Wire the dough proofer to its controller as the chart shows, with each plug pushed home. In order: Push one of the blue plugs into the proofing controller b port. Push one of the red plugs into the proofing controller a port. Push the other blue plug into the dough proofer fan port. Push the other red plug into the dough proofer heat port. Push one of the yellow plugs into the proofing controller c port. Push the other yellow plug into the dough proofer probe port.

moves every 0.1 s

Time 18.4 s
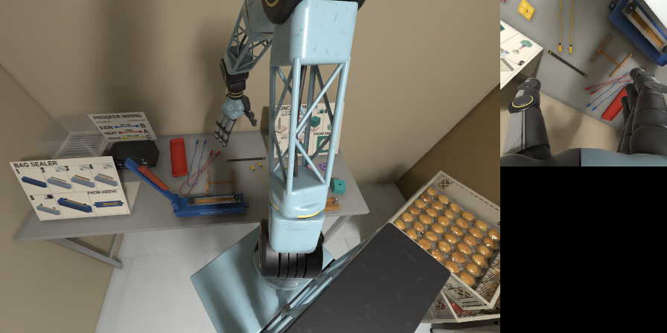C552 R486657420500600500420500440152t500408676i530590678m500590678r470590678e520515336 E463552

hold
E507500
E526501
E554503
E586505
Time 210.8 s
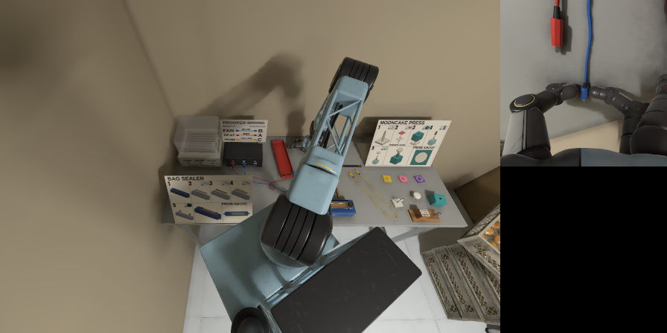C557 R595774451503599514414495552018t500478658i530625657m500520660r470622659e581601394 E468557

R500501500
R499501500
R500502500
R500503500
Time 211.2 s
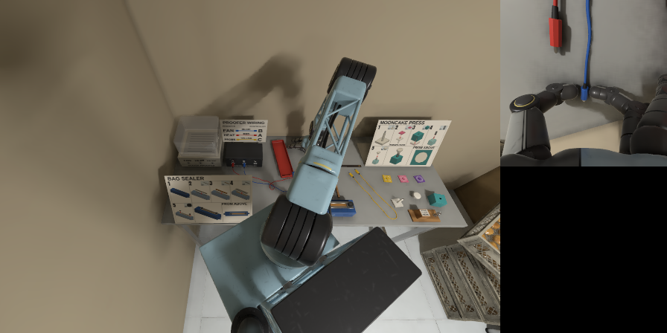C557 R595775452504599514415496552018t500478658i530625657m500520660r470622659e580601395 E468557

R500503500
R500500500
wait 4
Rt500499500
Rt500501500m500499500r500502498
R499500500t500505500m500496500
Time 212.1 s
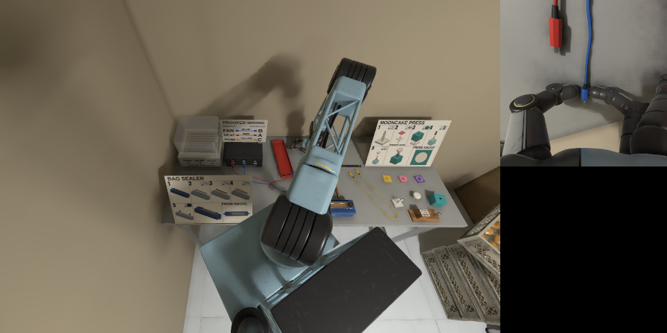C557 R595775452504599514415496552018t500479658i530625657m500519660r470622659e580602395 E468557

Rm500495500
R499499501m500495500r500503497
Rt500504500m500495500
R499500500t500499500i500500501m500498499
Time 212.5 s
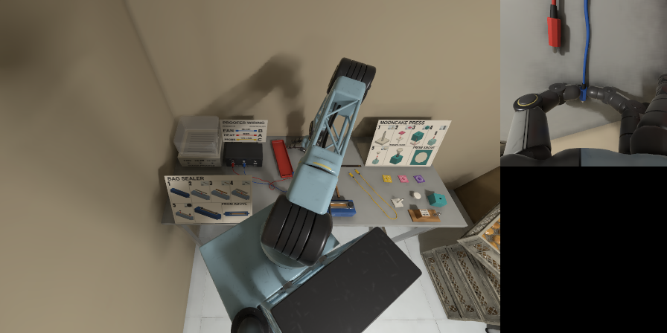C557 R595775452504599514415496552009t500483658i530625657m500515661r470621661e580601395 E468557

Rt500501498i500496503m500496497r500501499
Ri500493506r500497502
Rt500503499i500493506m500495498r500496503
Rt500503499i500492506r500497503
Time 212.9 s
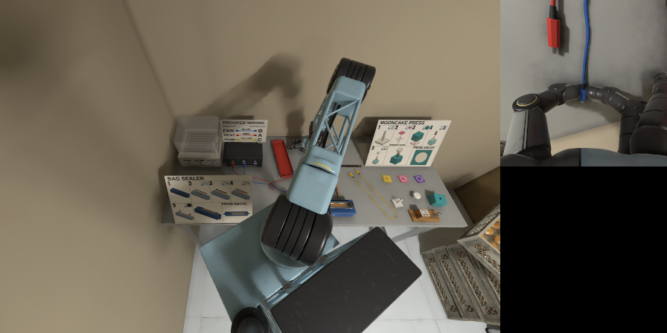C557 R595775452504599514415496552008t500482657i530619661m500514660r470614666e580602395 E468557

Ri500492506r500499500
Ri500492506
R500500500i500492505r500497502
R501498500i500492505r500493505
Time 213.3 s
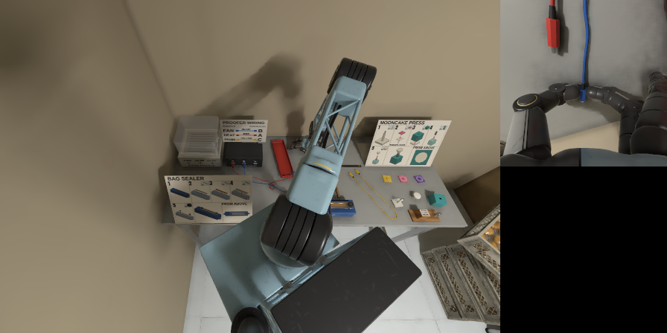C557 R595775452503599515415495552008t500483658i530615665m500514660r470612667e580601394 E468557

R501496500
R501493499i500492505r500496502
R500491499
R500489500i500494504r500499500
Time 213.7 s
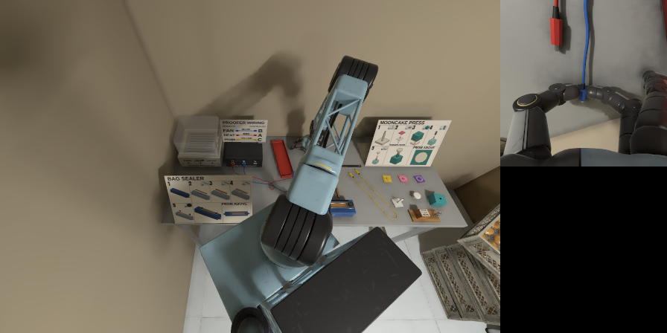C557 R595772452504599515415496552008t500483658i530607670m500514660r470606671e580599394 E468557

R500488500r500497501
R500487500
R500489500500499500500
R500493500
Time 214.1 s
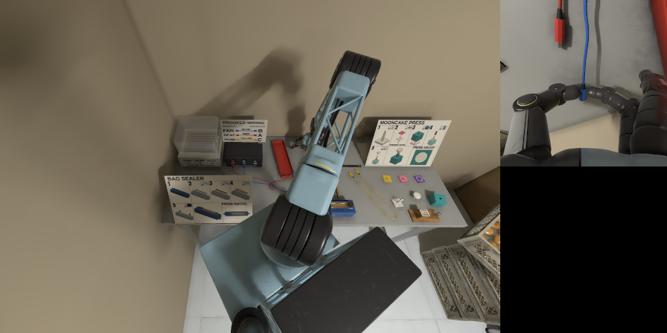C557 R595768452504599515415496552008t500483658i530603672m500514660r470602672e580595393 E468557

hold
hold
R499499499
R499495497t500504498m500493497
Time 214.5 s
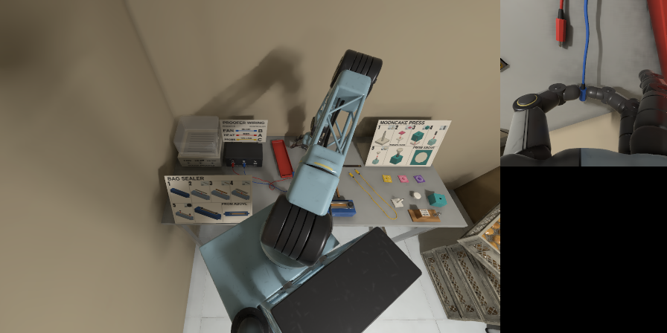C557 R595767451504599515414496552008t500483658i530603672m500514660r470602672e580594393 E468557

R498491496500499500500t500506497i500497501m500491495r500497502
R497489494500498500500i500495502r500495503
R496490493500498501500t500506497i500494503m500491495r500494503
R495491492500498501500
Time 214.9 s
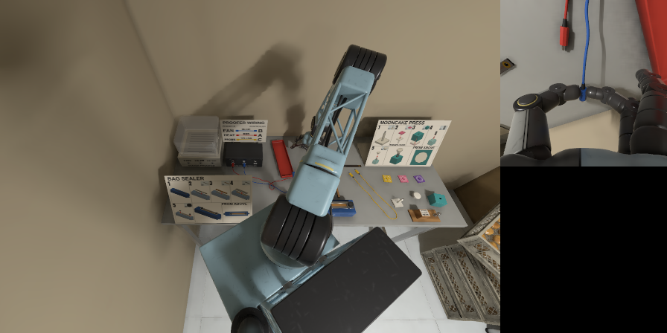C557 R594763449503599515413495550007t500483657i530598675m500513660r470597675e580590391 E468557

R495491491i500497502r500497501
R494492490500498500500i500498501r500498501
R495494491
R497496493
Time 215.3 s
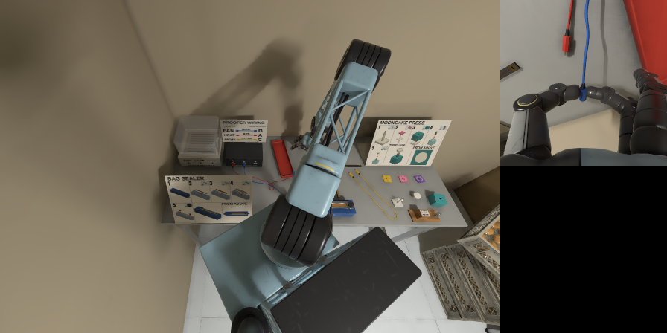C557 R592760446503599515412495548007t500483657i530595676m500513660r470595676e580586390 E468557

R498498495
hold
R499499499
hold
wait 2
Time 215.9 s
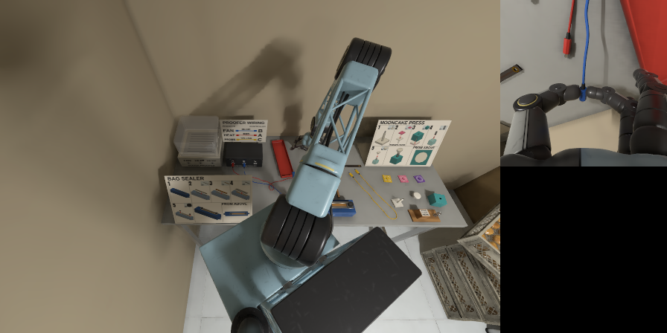C557 R591760445503599515412495548007t500483657i530595676m500513660r470595676e580585390 E468557

R499499495500499500500
R497498489500498501500
R495496481500497501500
R494495476500496501500
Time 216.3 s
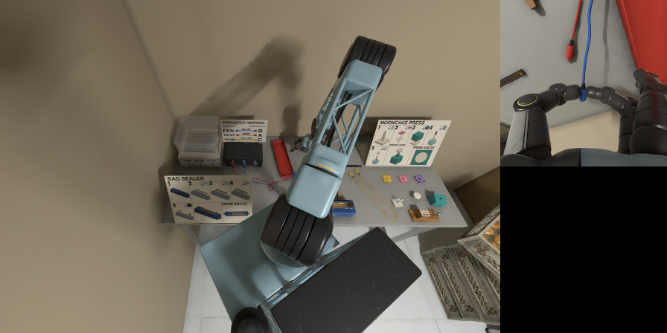C557 R590759439501599515411494545007t500483657i530595676m500513660r470595676e581583388 E468557

R490494470500495500500
R487494466500495501500
R484494465500495501500
R484494466500495501500
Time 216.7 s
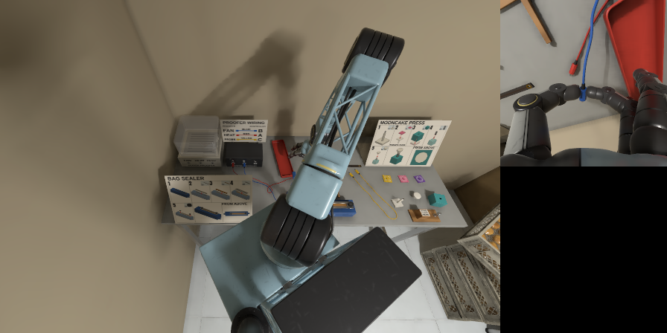C557 R585756426499599515408493539007t500483657i530595676m500513660r470595676e581577385 E468557

R482495469500495501500
R481495471500495501500
R480496473499495501500
R480496476499495501500
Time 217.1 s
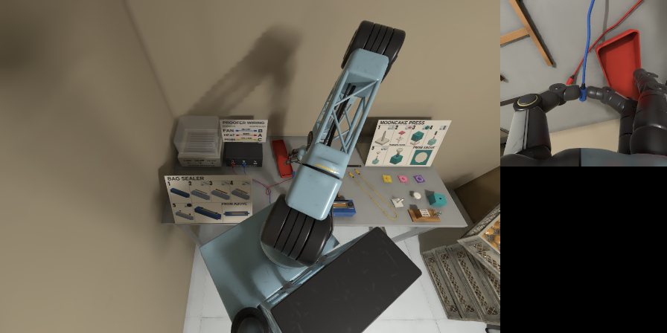C557 R577754415497599515406492532007t500483657i530595676m500513660r470595676e578573384 E468557

R479496481500495501500
R478497483500495501500
R477498486500495501500
R475499488500495502500
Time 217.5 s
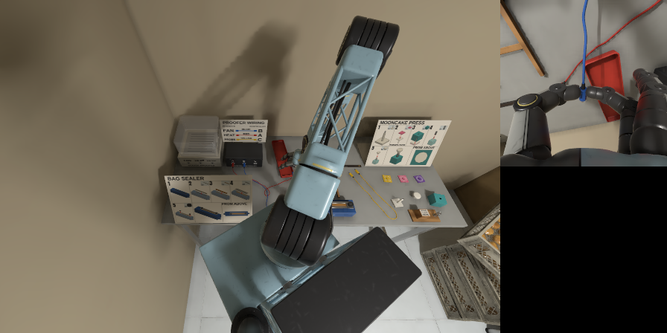C557 R568753408495599516404491526007t500483657i530595676m500513660r470595676e574570385 E468557

R474499489500495502500
R473499490500496502500
R471499491500496502500
R470499492500496502500
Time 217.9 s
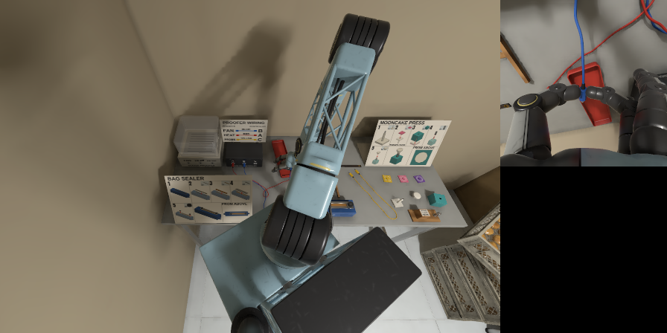C557 R557753404491598515403489520007t500483657i530595676m500513660r470595676e569570387 E468557

R468499492501496502500e481499507
R467499493501496501500e479500507
R464499493501496501500
R464499495501496502500
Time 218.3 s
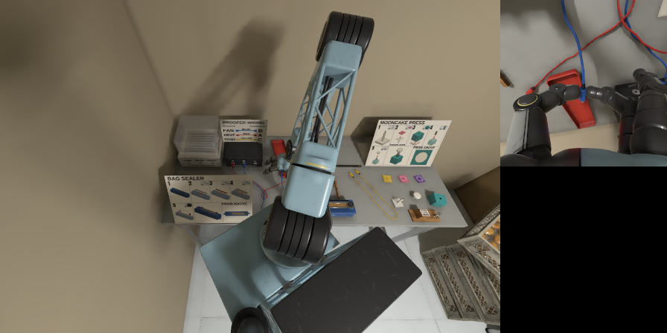C557 R544752402489598516402487514007t500483657i530595676m500513660r470595676e560569390 E468557

R464499495500496502500
R465500496500496502500
R464500497501496502500
R464500497501496502500
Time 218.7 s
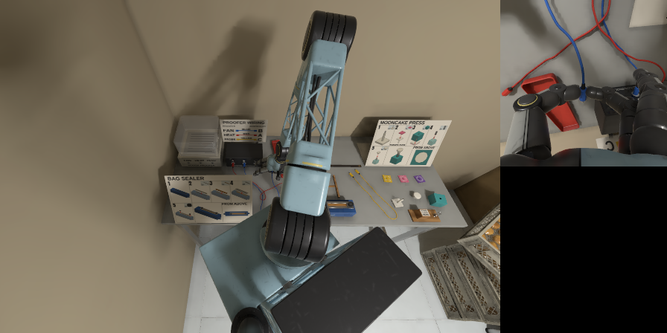C557 R529752400485598516402484509007t500483657i530595676m500513660r470595676e551570393 E468557

R465499498500496502500
R465499499500497502500
R466500500501498504500
R467501500501499505500
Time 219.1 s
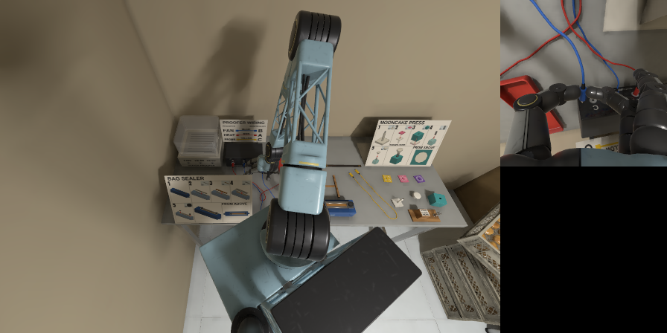C557 R516752400481597516402480505007t500483657i530595676m500513660r470595676e542570394 E468557

R469501501501499505500
R468500501500499505500
R467500501500499506500
R468500502500499506500
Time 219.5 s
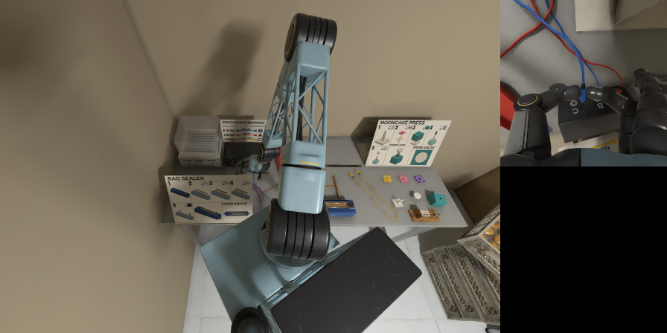C557 R503753400474595516404473504007t500483657i530595676m500513660r470595676e540572396 E468557

R469501503501499506500
R467501503501499506500e501510505
R466501502501499506500
R467501503500499506500
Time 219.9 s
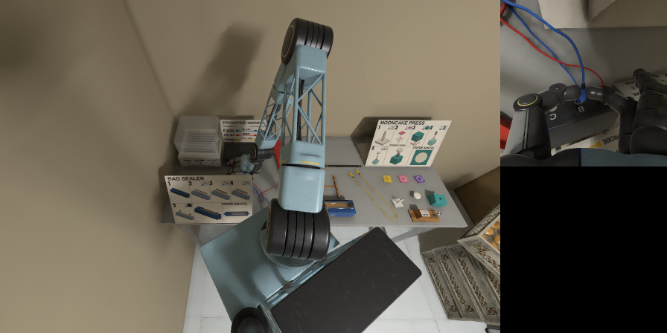C557 R489753401467593517406466502007t500483657i530595676m500513660r470595676e539576398 E468557

R467501504500499506500
R468501503500499506500e500511505
R468500501501499506500e499512505
R469500502501500505500e499512505
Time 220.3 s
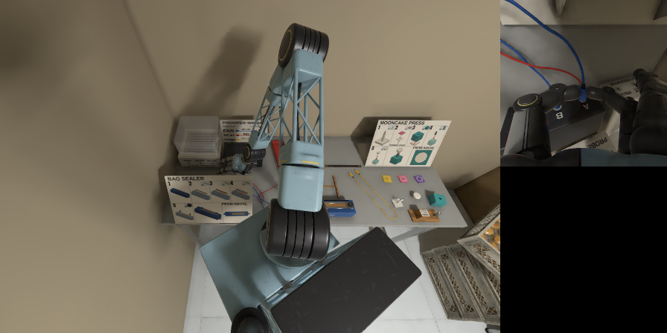C557 R476754402460590517409459501007t500483657i530595676m500513660r470595676e537580400 E468557

R468501503501500505500
R467502503501499506500
R467502502501499506500
R470502502500500505500
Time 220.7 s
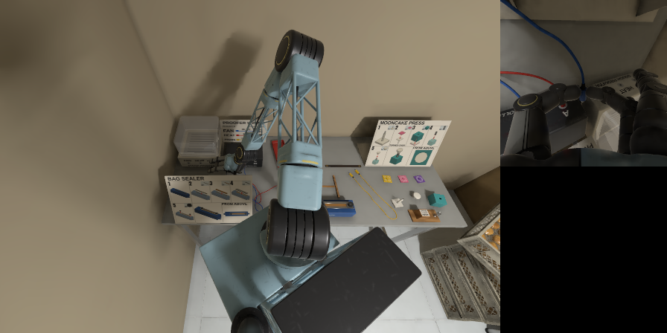C557 R463754403454587517412453500006t500483657i530595676m500513660r470595676e536586402 E468557

R480501501500500503500
R492500501
hold
hold
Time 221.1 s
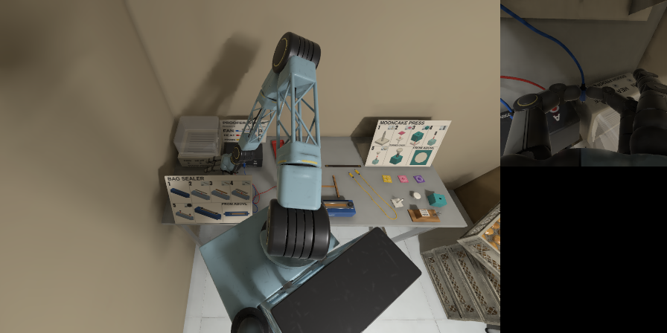C557 R459755404452586517412452500006t500483657i530595676m500513660r470595676e534588402 E468557

hold
hold
hold
hold
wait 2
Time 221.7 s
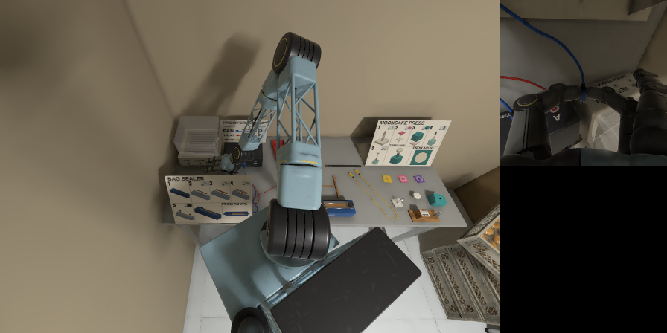C557 R459755404452586517413452500006t500483657i530595676m500513660r470595676e535588402 E468557

hold
hold
R486501500500500502500
R473502500500500503500
R465504501501500504500
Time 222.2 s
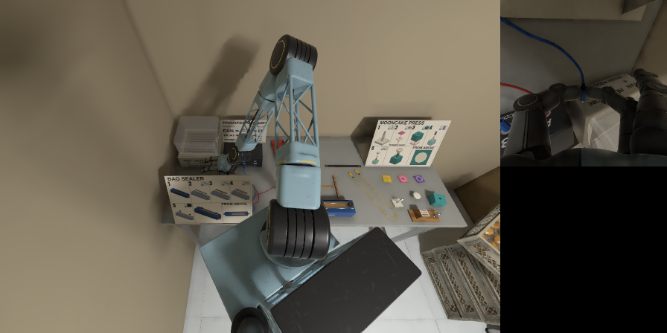C557 R452755404450585517414449500006t500483657i530595676m500513660r470595676e532590403 E468557

R466504503501500504500
R468504503501501504500
R469503503500501505500e492517504
R468505501501501505500
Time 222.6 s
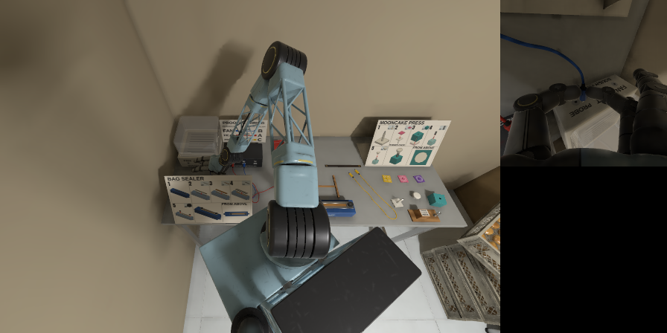C557 R439756405445582518417444501006t500483657i530595676m500513660r470595676e527595405 E468557

R468506502501500504500e491520505
R467506501501500504500
R467506503501500505500
R467506502500501505500
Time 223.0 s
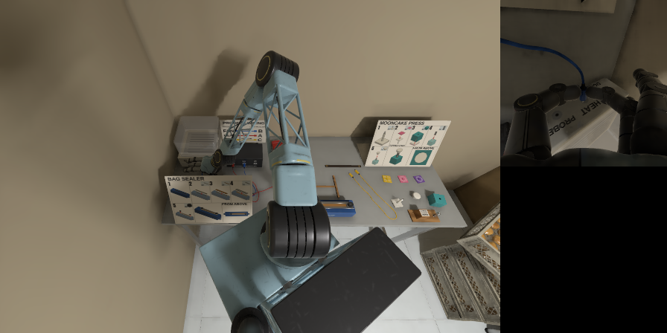C557 R426760406441578519420439500006t500484657i530595676m500513660r470595676e522603407 E468557

R467505503500501504500
R467504503501500504500
R467505503501500503500
R467506505
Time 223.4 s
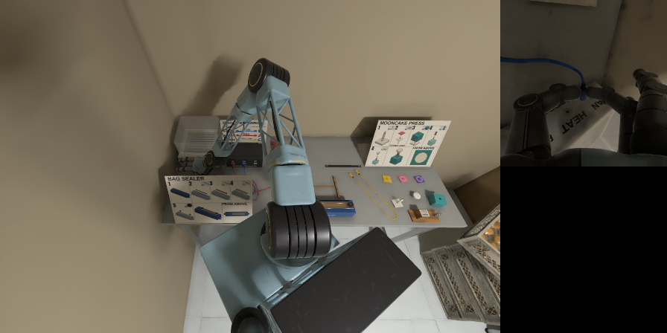C557 R413762407437575520423436500006t500484657i530595676m500513660r470595676e515610407 E468557

R468507506
R474508506
R482506507
R490504508
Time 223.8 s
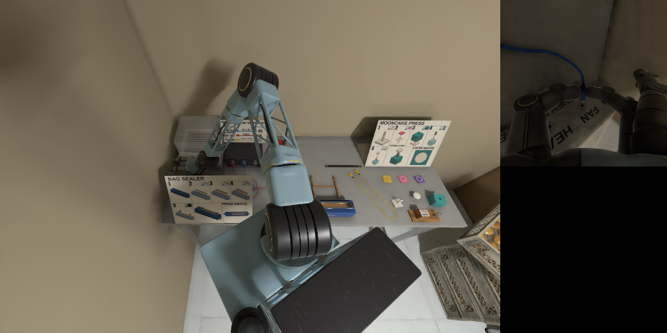C557 R403764409437575520423436500006t500484657i530595676m500513660r470595676e506613406 E468557

R494504508
hold
R499501502
hold
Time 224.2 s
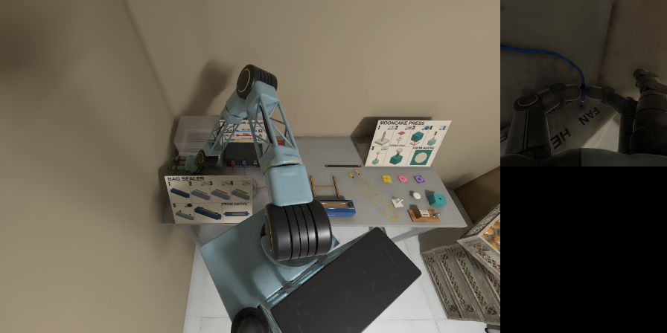C557 R402765411437575520423436500006t500484657i530595676m500513660r470595676e505615406 E468557

hold
hold
hold
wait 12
R500500501
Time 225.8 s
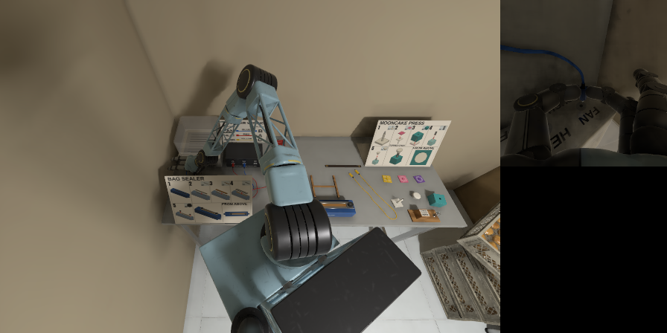C557 R402765411437575520423436500006t500484657i530595676m500513660r470595676e505615406 E468557

R500500503
R500501504
R500501504
R501501503
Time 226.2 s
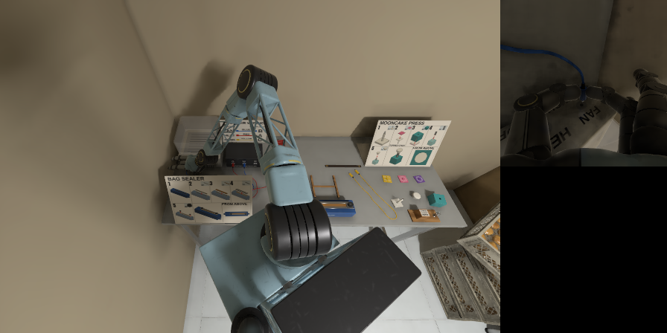C557 R402766413437575520423436500006t500484657i530595676m500513660r470595676e505615406 E468557

R501501504
R500501504500501501500
R500501504
R500501503
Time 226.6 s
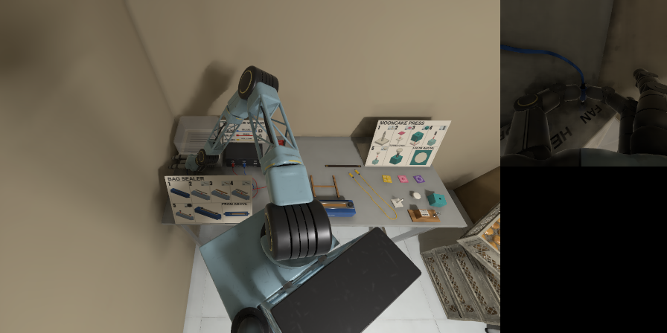C557 R402766414437575520424435501006t500484657i530595676m500513660r470595676e507616407 E468557

R500500503
R500500502
hold
hold
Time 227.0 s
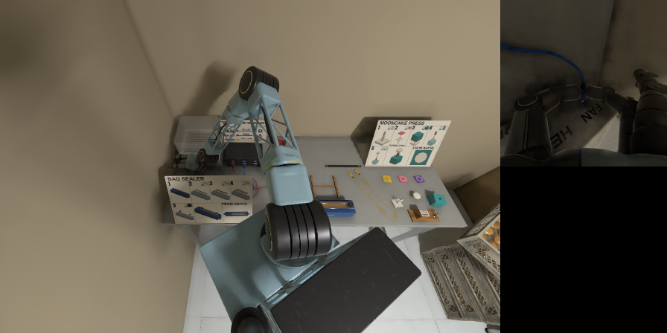C557 R402766415437575520424435501006t500484657i530595676m500513660r470595676e507617407 E468557

R500500500
hold
hold
hold
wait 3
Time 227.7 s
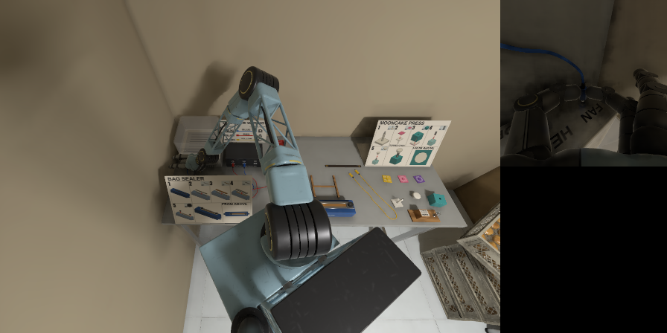C557 R402766415437575520424435501006t500484657i530595676m500513660r470595676e507617407 E468557

hold
hold
hold
hold
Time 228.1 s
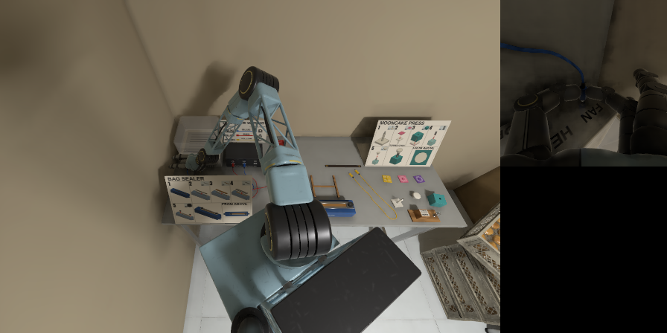C557 R402766415437575520424435501006t500484657i530595676m500513660r470595676e507617407 E468557

hold
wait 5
R500499501
hold
R500499502
